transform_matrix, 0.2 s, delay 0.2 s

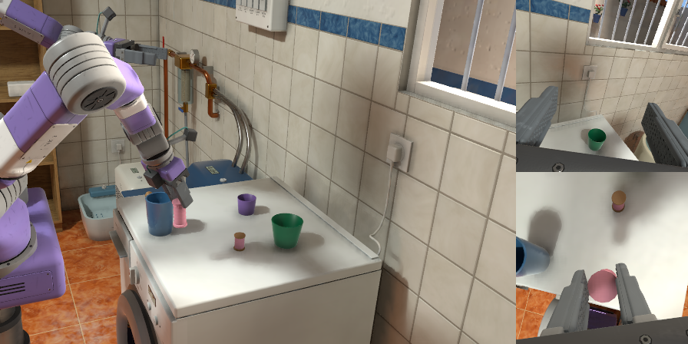R 425 -78 174, 43 18 -89, 38 -93 0, 32. L 439 151 461, 85 -52 -7, -52 -85 3, 94. Camera 71 -1167 699, 42 83 -37, 90 -43 5
right matrix: 0.821 0.376 0.429 0.425 0.332 -0.927 0.176 -0.078 0.464 -0.002 -0.886 0.174; gripper: 0.032
left matrix: 0.076 -0.522 0.850 0.439 -0.011 -0.852 -0.523 0.151 0.997 0.031 -0.070 0.461; gripper: 0.094

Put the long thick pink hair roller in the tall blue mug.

right matrix: 0.764 0.487 0.424 0.425 0.425 -0.873 0.238 0.023 0.486 -0.001 -0.874 0.186; gripper: 0.022
left matrix: 0.075 -0.523 0.849 0.439 -0.011 -0.852 -0.524 0.151 0.997 0.030 -0.070 0.461
